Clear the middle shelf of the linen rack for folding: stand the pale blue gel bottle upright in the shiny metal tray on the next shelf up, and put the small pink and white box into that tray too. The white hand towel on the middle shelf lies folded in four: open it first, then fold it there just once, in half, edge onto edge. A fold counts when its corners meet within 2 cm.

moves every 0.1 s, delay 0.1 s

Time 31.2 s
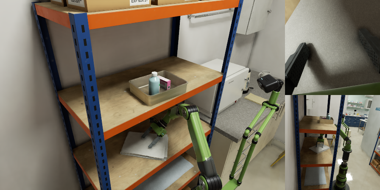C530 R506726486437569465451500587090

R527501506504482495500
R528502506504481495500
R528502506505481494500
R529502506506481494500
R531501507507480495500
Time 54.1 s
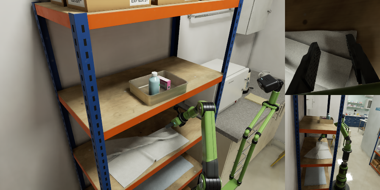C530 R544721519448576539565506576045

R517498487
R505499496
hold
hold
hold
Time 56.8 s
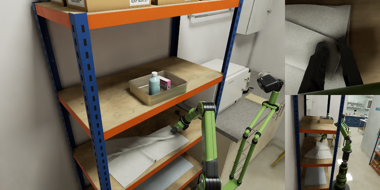C530 R549730516454583531560504580014

R500500500500500500493
hold
R500500500500500500494
hold
R500500500500500500495
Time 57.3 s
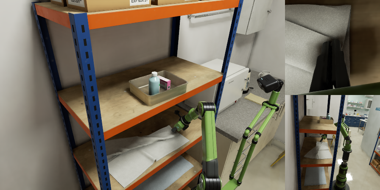C530 R549730516454583531560504580004

hold
hold
hold
hold
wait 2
R498495499501500500500
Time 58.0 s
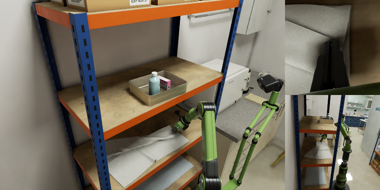C530 R549730516454583531560504580002

R496491498502500499500
R495490498503500498500
R496492498
R498494499
hold
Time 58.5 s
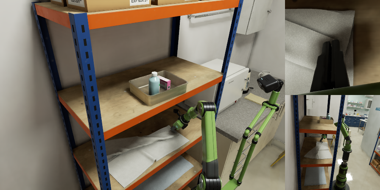C530 R547726515455583533560501580002

R500500500
R500501500501500500500
hold
hold
R493496513501500502500
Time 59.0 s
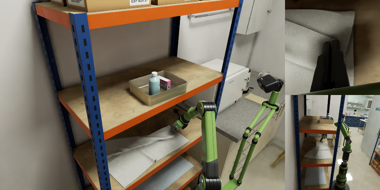C530 R547726515455583534560500580002

R485493527503501504500
R479492536505501505500
R476491540506502507500
R475491543506502507500
R474492545506503507500
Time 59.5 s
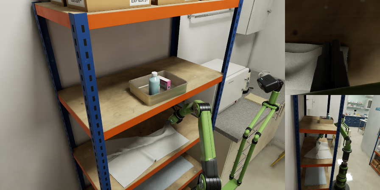C530 R536722534448575541562500579002

R474495546507503508500
R474498546507503508500
R475502545507503508500
R475506544508504508500
R476511543508505508500
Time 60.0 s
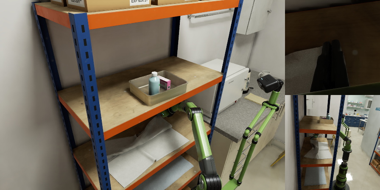C530 R522722558441562552566500575002

R479513539507505508500
R483513531506504507500
R487512523505503505500
R493507513
R498502505502501501500
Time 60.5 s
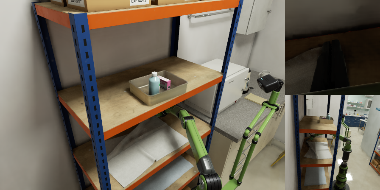C530 R514728573438551560570500572002

R500500501501501500500
hold
hold
R500500500500500500528
hold
hold
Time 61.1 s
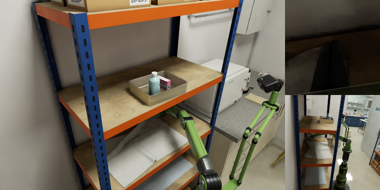C530 R514728573438550561570500571004

hold
hold
hold
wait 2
R501488499
R501477496500500500515
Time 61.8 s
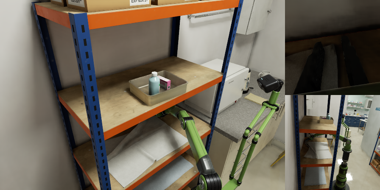C530 R514728573439550561570500571030

R496474488499498500500
R487480480497495500500
R472490472496492500500
R460500465496490500500
R453506461495488500500
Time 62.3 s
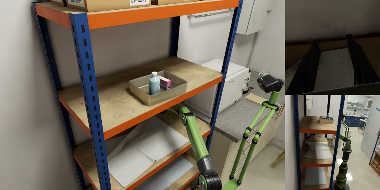C530 R506718563434553553564503577045

R450508458495487500500
R448508456495487500500
R450506457495488500500
R450505456496487500500
R451503456497487501500
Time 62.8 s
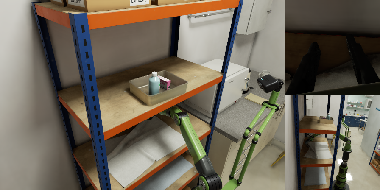C530 R481721542425556534547509588045

R451501456498487501500
R451499456499488501500
R451497457501488502500
R451495457502487502500
R452496457503487501500
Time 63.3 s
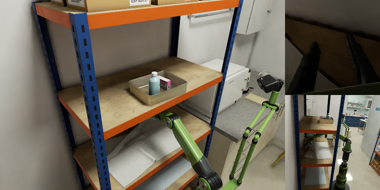C530 R452721516417555513523512597045

R453497457504487501500
R454499456505487502500
R458501458506488502500
R465503464505490501500
R474502472504492500500
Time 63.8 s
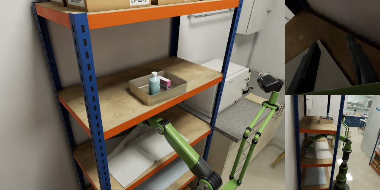C530 R427721493415553498499503600045

R486501484503495500500
hold
R500500500
hold
hold
hold
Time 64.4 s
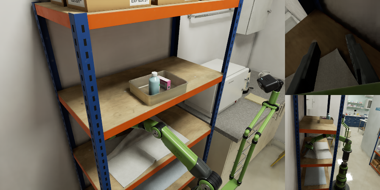C530 R422721488415553495493500600045

R504506499498496500500
R508512499497493500500
R509516499498493500500
R508516499498493500500
R505516499498495500500
R503513500
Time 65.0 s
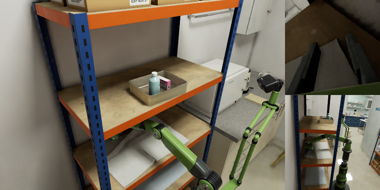C530 R426728487417553483482504598045

R501507499
hold
hold
hold
R500502500500499500460
R500503500500499500460
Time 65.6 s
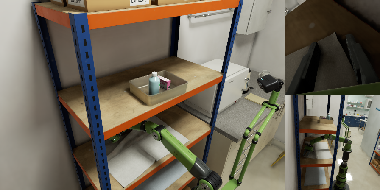C530 R426730487417552482481504598045

R500504500500500499460
R500503501501500499462
hold
hold
R501501500500501500500
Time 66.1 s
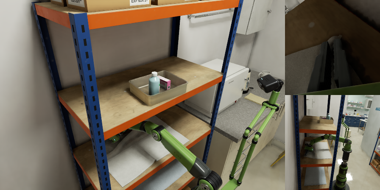C530 R426731487417553481480504598006

hold
hold
hold
R494497500501502500500
R488493501502505501500
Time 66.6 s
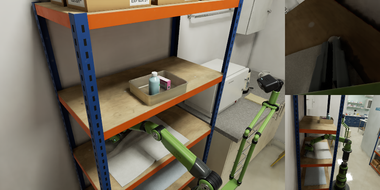C530 R425731487417552483482504598005

R482491501503507502500
R480492502502507502500
R478495503501507502500
R478500503501507502500
R481502503501505502500
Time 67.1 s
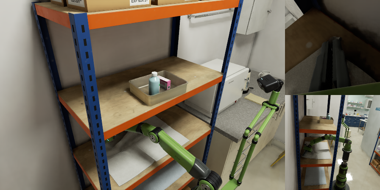C530 R415728488414550495494500600005

R486502502500504502500
R492501501
hold
hold
hold
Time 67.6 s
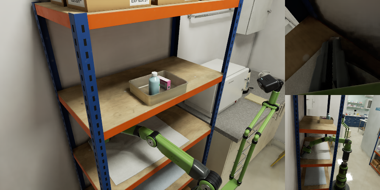C530 R411728488413549498498500600005

R500500494500499500500
R500500488501498500500
R500500485
R501501487500498500500
R501500492
hold
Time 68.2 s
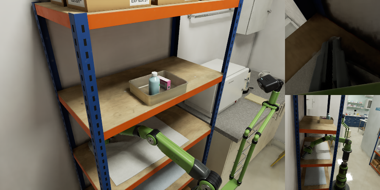C530 R411728483413549496495499600005

hold
hold
R500501500500500500525
hold
hold
hold
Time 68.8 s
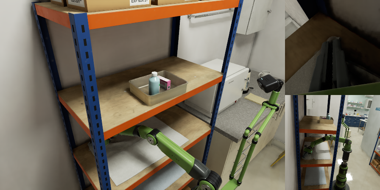C530 R411729482413549495495500600012

hold
hold
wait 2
R500492501
R500484503
R500482504
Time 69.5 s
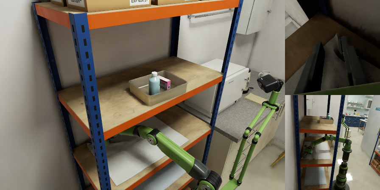C530 R411726483413549496495500600030

R500486504
R500491503
hold
hold
hold
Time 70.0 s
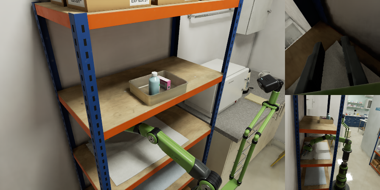C530 R411721484413549496495500600030

R498506500499500501510
R496512501498500501500
R495516502498500501500
R495516502498500501500
R496514502498500501500
R497511501
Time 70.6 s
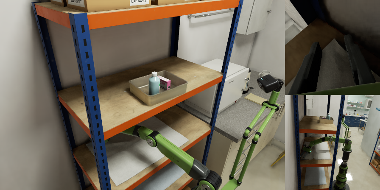C530 R409728485412547494495503600040

R499506501
R499502500
R500501500
hold
hold
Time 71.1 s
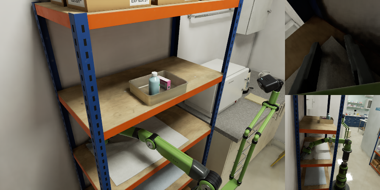C530 R409730485412547494495503600040

R500502500499500500490
R500502500499500500490
R500502500500500500490
hold
R500501500501500500490
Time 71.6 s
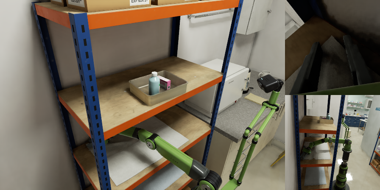C530 R408730485412546493495504600030

R500501500500500500490
R500501500500500500490
R500501501500500500490
R500500501500500499494
R500500500500500499495
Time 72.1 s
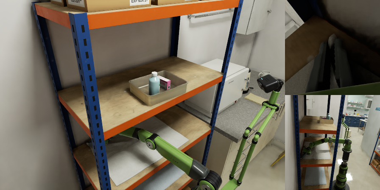C530 R408731485412546493494504600008

hold
hold
R503494498502500501500
R507486495503500501500
R509483494503501500500
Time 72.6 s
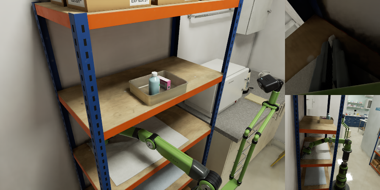C530 R409730485412546494494503600005

R509485494503501499500
R506491496
R503496498
hold
hold
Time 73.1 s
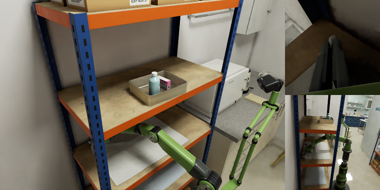C530 R413724482412547496495500600005

hold
R504495496499499504500
R509489492498498508500
R514485490497498510500
R516483489498500512500
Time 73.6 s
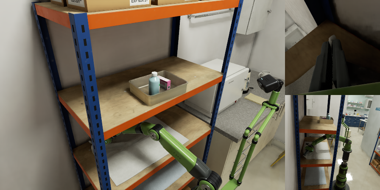C530 R416720479408538493493502600005

R518482489499503513500
R520483488500505512500
R522485487501508511500
R525486485502511509500
R530488483505513506500
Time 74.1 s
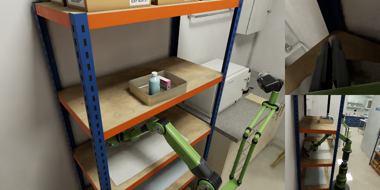C530 R428711472402517505505501600005

R534491481508512502500
R538495478512506497500
R540498475515500493500
R540503473518493490500
R540509471520486488500
